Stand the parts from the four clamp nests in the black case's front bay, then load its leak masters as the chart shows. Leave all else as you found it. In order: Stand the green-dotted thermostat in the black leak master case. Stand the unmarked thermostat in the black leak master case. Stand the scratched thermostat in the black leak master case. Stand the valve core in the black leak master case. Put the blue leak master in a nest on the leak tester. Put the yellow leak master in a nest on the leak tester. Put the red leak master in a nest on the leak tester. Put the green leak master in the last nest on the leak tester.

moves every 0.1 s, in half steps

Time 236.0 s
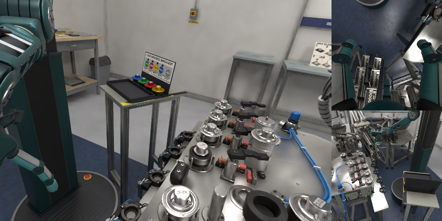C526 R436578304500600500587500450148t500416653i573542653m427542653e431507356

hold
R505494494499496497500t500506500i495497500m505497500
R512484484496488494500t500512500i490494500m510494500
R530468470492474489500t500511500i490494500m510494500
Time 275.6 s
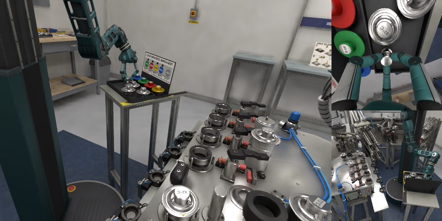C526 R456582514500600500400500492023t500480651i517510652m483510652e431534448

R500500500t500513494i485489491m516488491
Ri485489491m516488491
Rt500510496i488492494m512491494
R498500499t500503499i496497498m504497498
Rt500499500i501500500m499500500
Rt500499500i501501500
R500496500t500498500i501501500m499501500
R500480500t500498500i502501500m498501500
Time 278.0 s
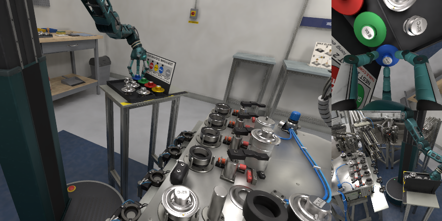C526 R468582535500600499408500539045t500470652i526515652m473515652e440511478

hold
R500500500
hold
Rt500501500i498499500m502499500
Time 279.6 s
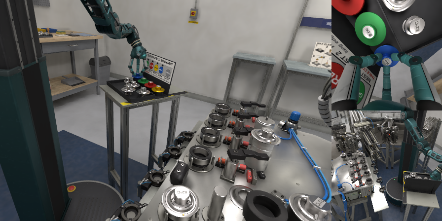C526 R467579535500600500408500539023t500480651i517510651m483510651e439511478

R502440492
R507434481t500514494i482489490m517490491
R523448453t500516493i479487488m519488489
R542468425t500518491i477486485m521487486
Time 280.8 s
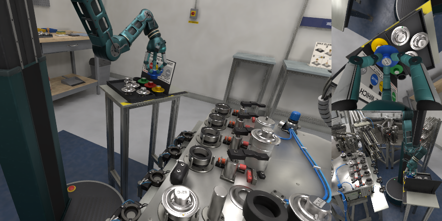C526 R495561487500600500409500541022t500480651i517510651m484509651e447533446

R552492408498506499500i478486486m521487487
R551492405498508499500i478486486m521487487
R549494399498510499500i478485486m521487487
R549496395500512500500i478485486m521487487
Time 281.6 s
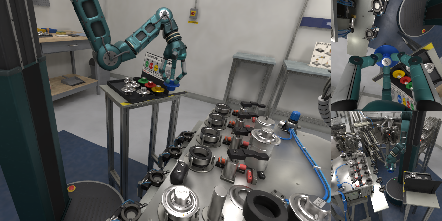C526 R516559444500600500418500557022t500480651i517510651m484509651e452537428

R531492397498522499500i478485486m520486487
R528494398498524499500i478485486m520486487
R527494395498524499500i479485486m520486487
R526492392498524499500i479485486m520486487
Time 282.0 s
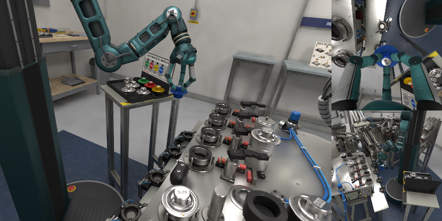C526 R522558421500600500429500570022t500480651i517510651m484509651e455536421

R523492395498528499500i479485486m520486487
R520494396498530499500i479485486m520486487
R519496393500532500500i479485486m520486487
R519496389500532500500i479485486m520486487
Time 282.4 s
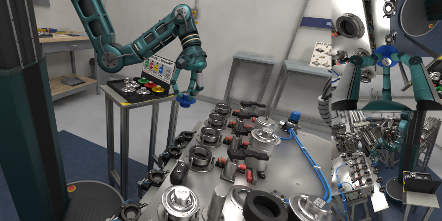C526 R526557398500600501447499585022t500480651i517510651m484509651e460535414

R516496390498532499500i479485486m520486487
R514496393496532498500i479485486m520486488
R510496393495534496500i479485486m520486488
R506496396495536491500i479485486m520486488
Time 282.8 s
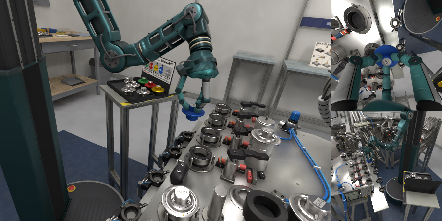C526 R529556375502600499469501595022t500480651i517510651m484509651e466532406

R507496399496536489500i479484486m520486487
R506498401495536491500i479484486m520486487
R508500406494534490500i479484486m520486487
R507504419494532490500i479484486m520485487
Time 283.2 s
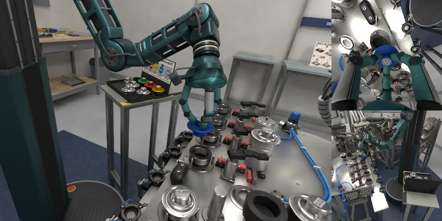C526 R531556354509600495495505600022t500480651i517510651m484509651e470529398

R505520445496520494500i479484486m520485487
R502534470497508496500i479484486m520485487
R499530488i479484486m519485487
R499516497i479484486m519485487
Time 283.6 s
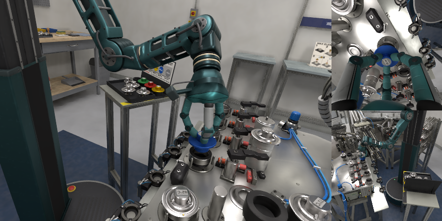C526 R532562347510599493502507600022t500480651i517510651m484509651e469528395

Ri480484486m519485487
Ri480484486m519485487
Ri480484486m519485487
Ri480484486m519485487
Ri480484486m519485487
R500504500i480484486m519485487
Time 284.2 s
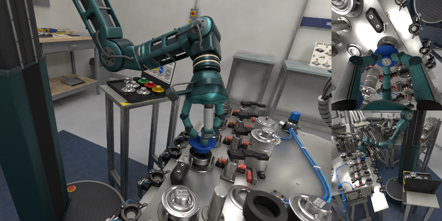C526 R532562347511599493501507600022t500480651i517510651m484509651e469528395

R500508500t500518490i480484486m519485487
R501510498i480484486m519485487
R501510498i480484486m519485487
R501510498501500503500i480484486m519485487
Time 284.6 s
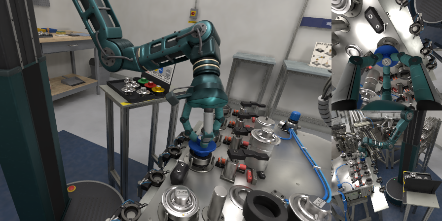C526 R532565347510599493501507600022t500480651i517510651m484509651e469528395

R501510498503500504500i480484486m519485487
R504510497504500506500i480483486m519485487
R505512498506500510500i480483486m519485487
R506512496506500510500i480483486m519485487
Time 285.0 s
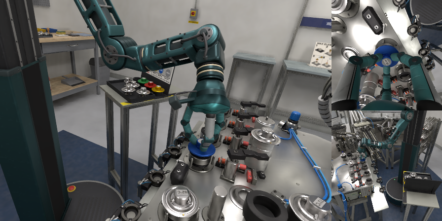C526 R533567347504600497501503600022t500480650i517510651m484509651e471527394

R504510497507500508500i480483486m519485487
R503510499504500506500i480483486m519485487
R503510499503500504500i480483486m519485487
R500508500i480483486m519485487
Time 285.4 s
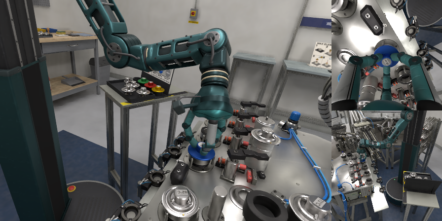C526 R533570347500600500501500600022t500480650i517510651m484509651e474524392

Ri480483486m518485487
Ri480483486m519485487
Ri480483486m518484487
R500504500t500517492i481486488m517487489
R500502500t500508497i491493496m508493496
R502500501t500499500i500500501m500500501
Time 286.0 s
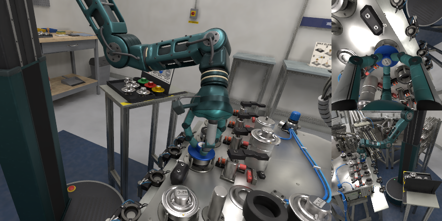C526 R533569347501600500501500600023t500480651i517510651m483510651e474524392

R502500501i501500500m499500500
R502498501t500499499i501501499m499501499
R500484500t500499499i501501499m498501499
R498462499t500497500i503502500m497502500
R495452515499496502500t500492501i507504500m493504501
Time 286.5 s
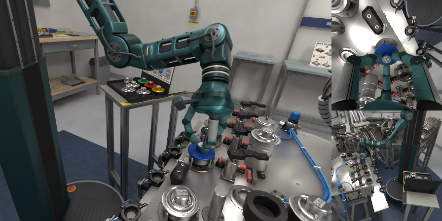C526 R533566346501600500501500600029t500477650i520511651m481511651e475524392

R490454544499488502500t500493502i507504501m493504501
R484472573500482500500
R479490592502478501500t500498501m497502501
R474500603502476501500
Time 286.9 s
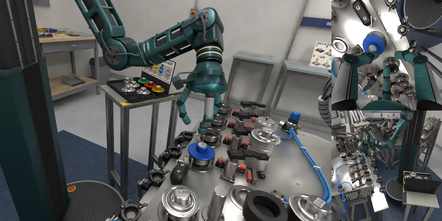C526 R530559360500600499489501599044t500470652i526515652m474515652e471528398

R473504609502474501500
R471506608502474501500
R470508606499476502500
R471506604499476502500
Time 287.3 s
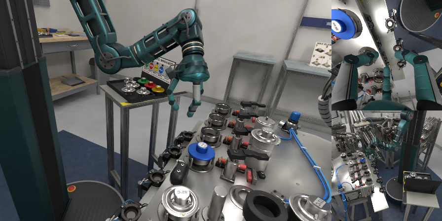C526 R524560380500600499473501596044t500470652i526515652m473515653e461534409

R473502605502474501500
R475502606504474502500
R474506608502476501500
R476508608502476501500
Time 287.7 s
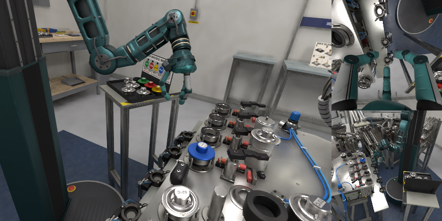C526 R518561406500600499453501589044t500470652i526515652m473515653e453537416

R478506607502474501500
R478504607502474501500
R476502608502476501500
R475502606502476501500
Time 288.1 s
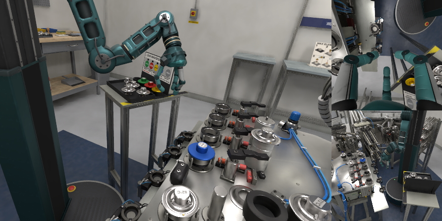C526 R512562429500600499438501578044t500470652i526515652m473515653e449538422

R474504603502476501500
R474506603503476499500
R475506606502474501500
R475508606502474501500
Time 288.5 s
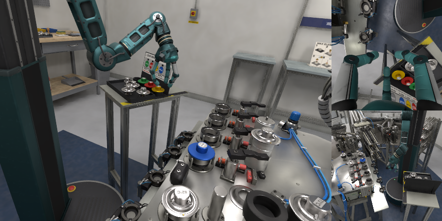C526 R506563452500600499424501565044t500470652i526515652m473515653e447538429

R475510606502476501500
R477514602502476501500
R478516599502474501500
R481518593502474501500
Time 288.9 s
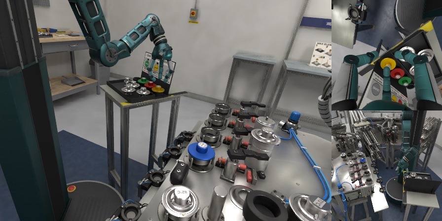C526 R501566474500600499413501550044t500470652i526515652m473515653e447536437

R481522589502476501500
R492534570503482499500
R509552545
R515558523
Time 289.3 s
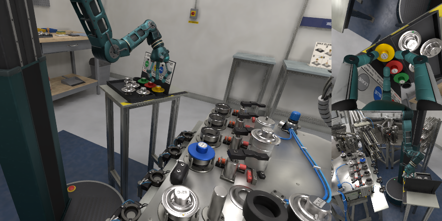C526 R500573489500600499408501538045t500470652i526515652m473515653e448533443

R511554510502500501500
R505538504
R499522502
R497508501
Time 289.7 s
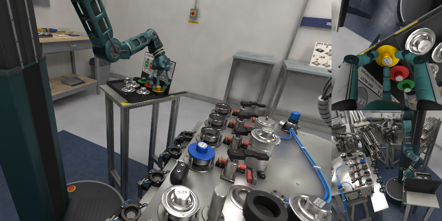C526 R501582491500600500408500538045t500470652i526515652m473515653e448533443

hold
R500500500
hold
Rt500501500i499500500m501499500
Rt500506500i495497500m506497500
R500498500t500512500i490494500m511494500
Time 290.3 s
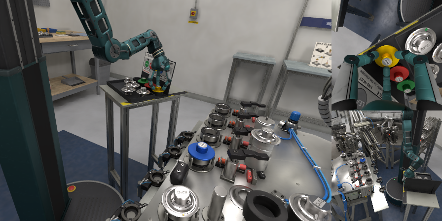C526 R501582491500600500408500538041t500471652i525515652m475515653e448533443

Rt500511500i490494500m510494500
R501498503t500504499i495497498m505497498
Rt500510495i487493493m513492493
Rt500517491i479488487m522487486
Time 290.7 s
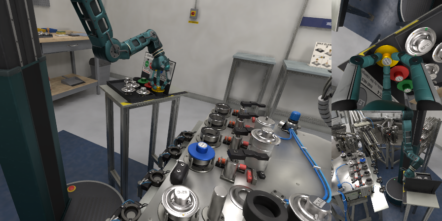C526 R501582491500600500408500538025t500480652i518510652m482510652e448533443

R500496500t500520490i476486485m525485484
R500492500
R498478499t500519490
R498460499
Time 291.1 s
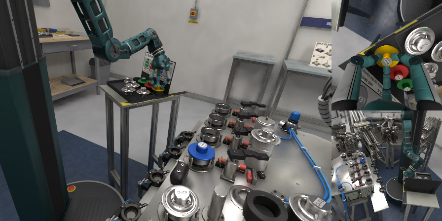C526 R501580491500600500408500538022t500481651i517510651m483510652e448533444

R503442495
R507432486500502500500
R513440455500510500500
R521460421500518500500
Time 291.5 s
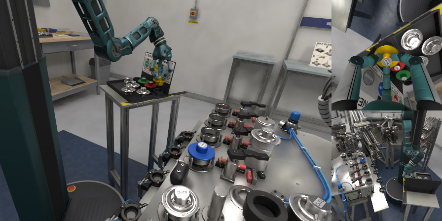C526 R502567487500600500409500541022t500481651i517510651m483510652e449533444

R528476398499524502500
R531484392499526502500
R532486389498524499500
R532486389498524499500
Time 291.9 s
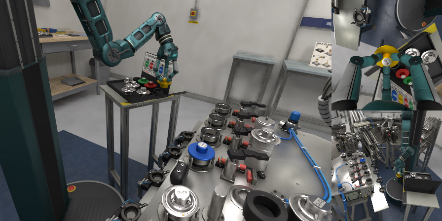C526 R509563464500600500418500557022t500481651i517510651m483510652e450536434

R534486390498524499500
R537488389498524499500
R540490392498524499500
R541490398498526499500
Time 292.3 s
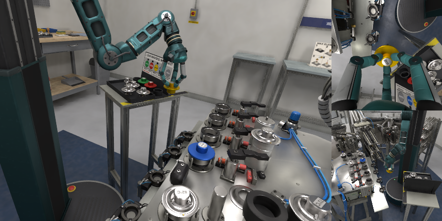C526 R516561441500600500429500571022t500481651i517510651m483510652e453536427

R541492398498526499500
R542492396500524500500
R541492393498524499500
R544490392496526498500
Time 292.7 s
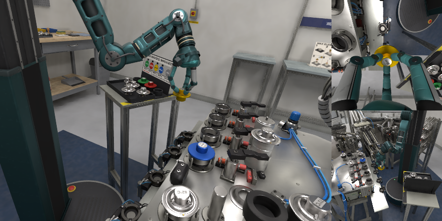C526 R525559418500600500444500583022t500481651i517510651m483510652e460535420

R543490394498526495500
R542490396497524492500
R541492398496524489500
R541492398496526489500
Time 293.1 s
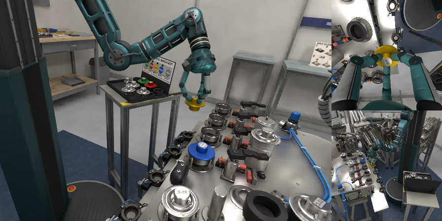C526 R535558395505600499460503592022t500481651i517510651m483510652e467532413

R539492403496526489500
R536494409496526489500
R527510431497518492500
R517528457498508495500
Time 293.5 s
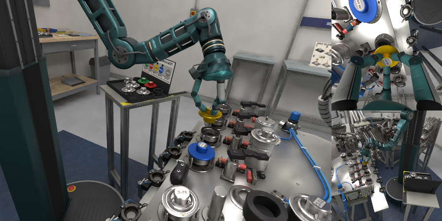C526 R542558376510599496477506597022t500481651i517510651m483510652e473528406

R507530481
R503518495
R501506503
hold
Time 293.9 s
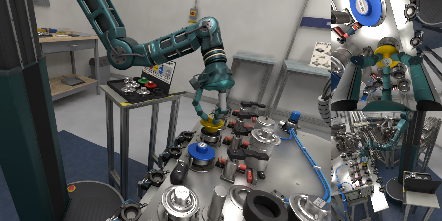C526 R544562374511599496478507597022t500481651i517510651m483510652e472529405

R499500502
hold
hold
R500502500
R502506501i478486486m523485485
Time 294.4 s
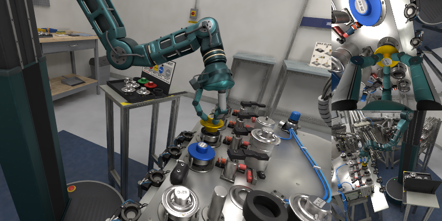C526 R544563374512599496478507597022t500481651i517510651m483510652e472529405

R502510501i478486486m523485485
R500510500i478486486m523485485
R500512500i478486486m523485485
R502512501501500503500i478486486m523485485
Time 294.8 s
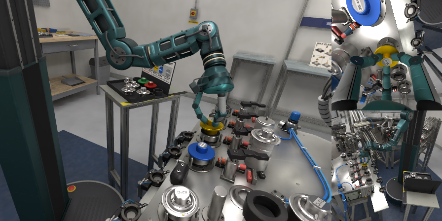C526 R544565374512599496478507597022t500481651i517510651m483510652e471529405

R504510502504500506500i478486486m523485485
R506510501505500509500i478486486m523485485
R507510499504500511500i478486486m523485485
R506508501504500511500i478486486m523485485
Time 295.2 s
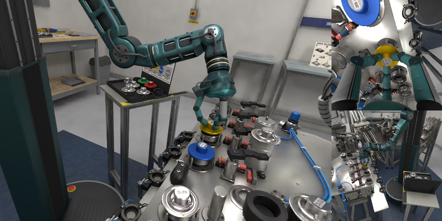C526 R545568374505600498477503597022t500481651i517510651m483510652e475527405

R504508500503500508500i478485486m523485485
R504510500502500505500i478485486m523485485
R504510502501500503500i478485486m523485485
Ri478485486m523485485
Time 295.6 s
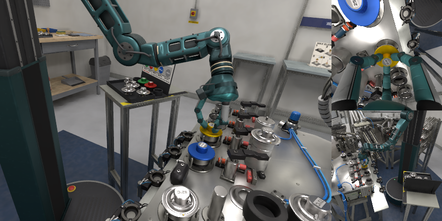C526 R545569374500600499477501597022t500481651i517510651m483510651e477525404

Ri478485486m523485485
Ri478485486m523485485
Ri478485486m523485485
Rt500512495i486491493m514490492
Rt500502499i497498499m503498499
Rt500499500i501500500m499500500
R504500502t500499500i501501500m499501500
R502490501t500499500i501501500m498501500
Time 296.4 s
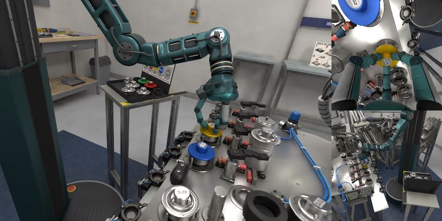C526 R545569374500600499477501597026t500479652i519511652m482510652e477525404

R499468502t500498500i501501500m498501500
R493450510500496500500t500492500i506503500m493504500
R483450534502490501500t500491500i507504500m493504500
R469466563501482503500m494504500
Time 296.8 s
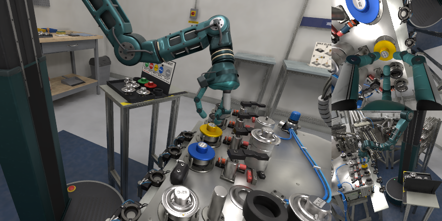C526 R544561377501600500474500597038t500472652i524514652m477513652e477525405

R458486586499476502500
R453502600500472500500
R452508603502472501500
R452508603502472501500
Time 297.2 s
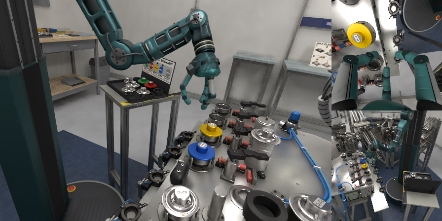C526 R534560397501600500456501590045t500469652i527516652m474515652e467532413

R452508603499472502500
R451508605501474503500
R454506602502476501500m499500501
R457504601502476501500
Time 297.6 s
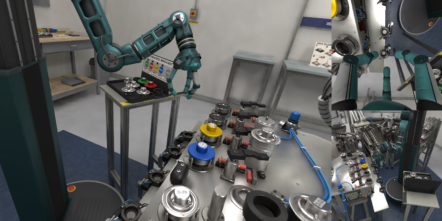C526 R524561419500600499439501579045t500469652i527516652m473515652e457536420

R460504600502476501500
R461504601502476501500
R460506600502478501500
R459504602502480501500
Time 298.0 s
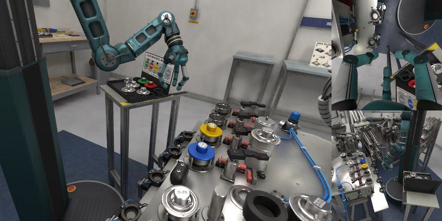C526 R515562441500600499426501567046t500469652i527516652m473516653e451537426

R460502600502482501500
R458502600502482501500
R454506598502482501500
R451508599502482501500
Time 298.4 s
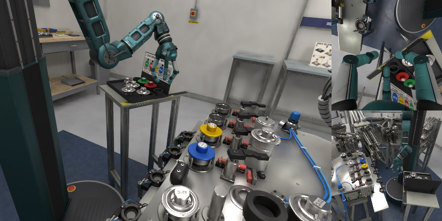C526 R505563463500600499418501557046t500469652i527516652m473516653e448537433

R455508600502484501500
R457508601502486501500
R454512602502486501500
R457514601502486501500
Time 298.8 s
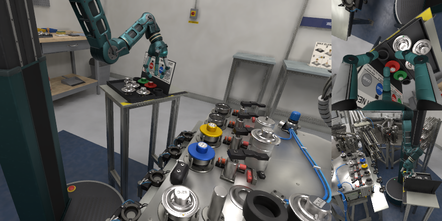C526 R495565484500600499412501547046t500469652i527516652m473516653e446534442

R460518600502484501500
R468526589502486501500
R485544566
R502558541
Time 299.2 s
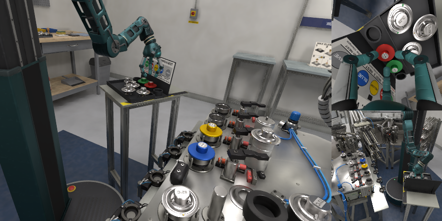C526 R488571503500600499408500539046t500469652i527516652m473516653e446530452

R509560518
R506548505
R504532500
R500516500
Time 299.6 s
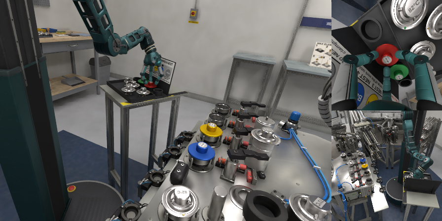C526 R490582506500600500408500539046t500469652i527516652m473516653e446530453

hold
hold
hold
R499500497t500503501i497498501m505497500
Rt500509501i492495501m510494500
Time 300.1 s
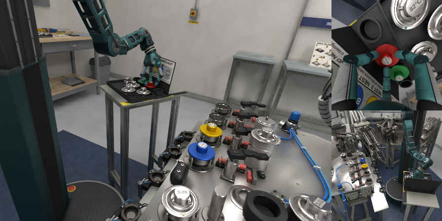C526 R489582506500600500408500539045t500469652i527515652m474515653e446530452

Rt500511500i490494500m511493499
Rt500503499i496498499m504498499
Rt500509496i488493494m512493494
Rt500517492i480488488m520488488
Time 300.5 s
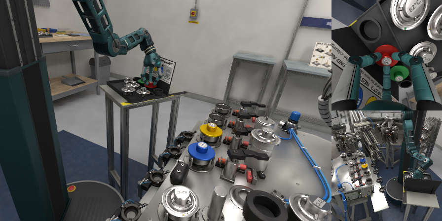C526 R489582506500600500408500539026t500478652i519511652m483510652e446530452

R501498498t500522490i474485484m526485484
R501492498
R500474500
R501454503i476486485
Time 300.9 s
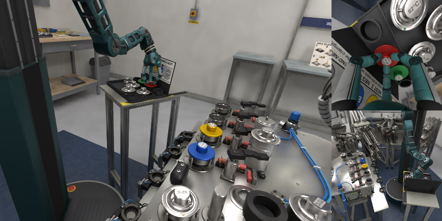C526 R489580505500600500408500539022t500480651i517510651m484509651e446530452

R505434494
R511426477
R526444446500508500500
R541466420497516501500
